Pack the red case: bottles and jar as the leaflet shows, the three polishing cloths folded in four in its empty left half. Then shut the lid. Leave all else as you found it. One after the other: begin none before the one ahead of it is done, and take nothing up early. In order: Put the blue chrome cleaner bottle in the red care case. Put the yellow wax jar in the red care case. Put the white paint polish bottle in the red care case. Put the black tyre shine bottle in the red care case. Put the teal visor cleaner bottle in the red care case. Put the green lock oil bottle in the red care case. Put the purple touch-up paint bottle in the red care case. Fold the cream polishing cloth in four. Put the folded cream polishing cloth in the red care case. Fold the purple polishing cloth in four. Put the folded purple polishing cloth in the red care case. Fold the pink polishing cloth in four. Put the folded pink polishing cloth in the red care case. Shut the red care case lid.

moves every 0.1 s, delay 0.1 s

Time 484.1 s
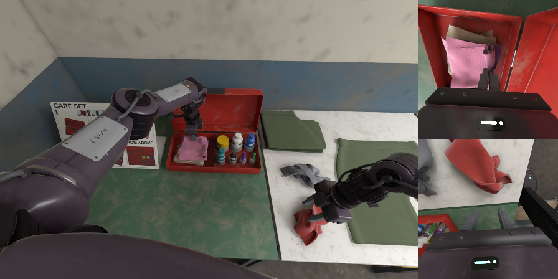C551 R582657299475597501497500400044e627556238 L481671388500600500503500600003e457569324 E517552

L498499499
L498499500500499500533
L499499502
L499498503500500500530
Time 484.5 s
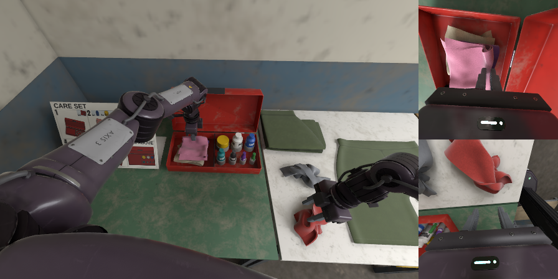C551 R582657299475597501497500400044e627556238 L481671389500600500503500600016e461571323 E517552

L500497503
L498496502500500500505
L498495500
L498493498e496493503
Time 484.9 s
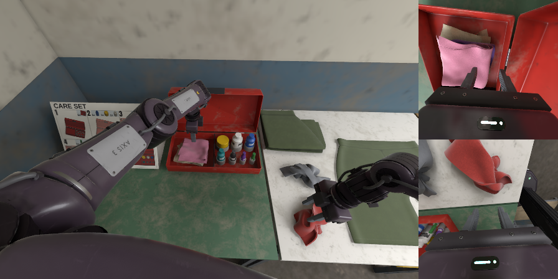C551 R581657299475597501497500400044e627556238 L481671392500600499503501600050e467573321 E517552

L498490497e493489504
L497486496e493489505
L497484494e490488505
L498482493e484484507
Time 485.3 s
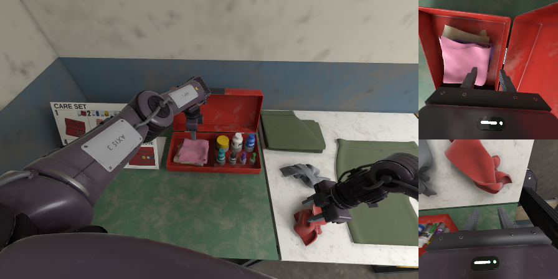C551 R581657299475597501497500400044e627556238 L481667392500600499503501600050e464569323 E517552

L497481491e478483506
L497483490e480487504
L498489493e492494501
L499496495e502501499
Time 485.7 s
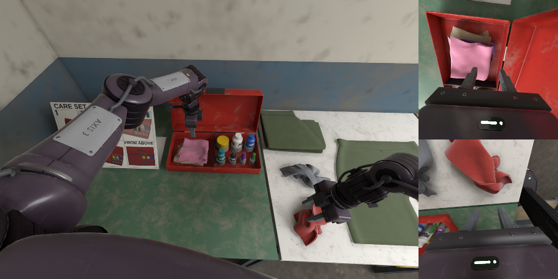C551 R582657299475597501497500400044e627556238 L481660390500600500503500600050e454561326 E517552

Le506503498
hold
hold
hold
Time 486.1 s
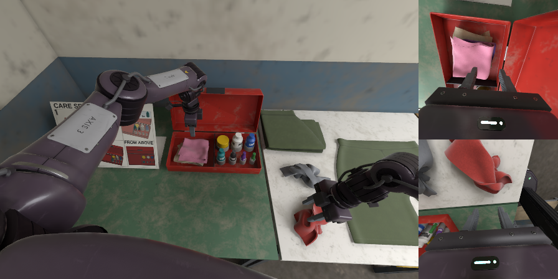C551 R582656299475597501497500400044e627555237 L481659390500600500503500600050e453560326 E517552

L498499496
L497499495
hold
hold
